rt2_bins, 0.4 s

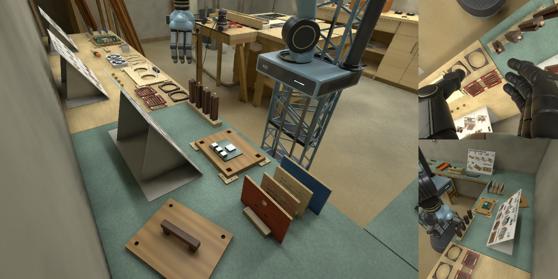R 513 -226 238, 0 0 -100, 56 83 0, 83, tips 0 -60 176, 30 46 178, 0 46 178, -30 46 178. Base. Camera 949 692 554, -42 -67 -62, -85 52 2

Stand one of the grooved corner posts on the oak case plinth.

0 124 136 126 128 128 91 159 128 138 128 128 123 128 128 123 128 128 123 128 128 128 128
